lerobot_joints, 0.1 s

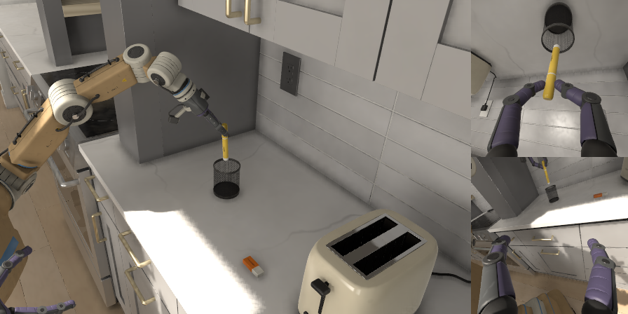R joints 95 50 -56 144 -45 -11 -126, 340 -26 111, 36 90 -26, 82 -43 -37, 126, tips 0 -74 146, 0 74 147. L joints 149 6 137 40 50 56 143, 593 463 222, 59 25 -77, -48 87 -9, 12, tips 0 15 145, 0 -13 146. Torso joints 333. Camera 797 -495 741, -15 84 -53, 98 19 3
{"right_j1.pos": 94.8, "right_j2.pos": 49.6, "right_j3.pos": -55.8, "right_j4.pos": 144.5, "right_j5.pos": -44.8, "right_j6.pos": -11.4, "right_j7.pos": -125.6, "right_grip.pos": 100, "right_thumb_x.pos": 0.0, "right_thumb_y.pos": -74.4, "right_thumb_z.pos": 146.1, "right_index_x.pos": 0.0, "right_index_y.pos": 73.7, "right_index_z.pos": 146.7, "left_j1.pos": 149.0, "left_j2.pos": 6.3, "left_j3.pos": 137.0, "left_j4.pos": 39.6, "left_j5.pos": 50.2, "left_j6.pos": 55.7, "left_j7.pos": 143.3, "left_grip.pos": 9, "left_thumb_x.pos": 0.0, "left_thumb_y.pos": 15.3, "left_thumb_z.pos": 145.2, "left_index_x.pos": 0.0, "left_index_y.pos": -13.1, "left_index_z.pos": 145.8, "t1.pos": 333.0}

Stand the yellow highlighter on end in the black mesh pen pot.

{"right_j1.pos": 94.7, "right_j2.pos": 49.7, "right_j3.pos": -55.7, "right_j4.pos": 144.5, "right_j5.pos": -44.8, "right_j6.pos": -11.4, "right_j7.pos": -125.7, "right_grip.pos": 100, "right_thumb_x.pos": 0.0, "right_thumb_y.pos": -74.4, "right_thumb_z.pos": 146.1, "right_index_x.pos": 0.0, "right_index_y.pos": 73.6, "right_index_z.pos": 146.8, "left_j1.pos": 147.0, "left_j2.pos": 2.1, "left_j3.pos": 131.5, "left_j4.pos": 45.6, "left_j5.pos": 50.3, "left_j6.pos": 49.8, "left_j7.pos": 144.2, "left_grip.pos": 0, "left_thumb_x.pos": 0.0, "left_thumb_y.pos": 3.8, "left_thumb_z.pos": 140.6, "left_index_x.pos": 0.0, "left_index_y.pos": 2.2, "left_index_z.pos": 139.5, "t1.pos": 332.9}
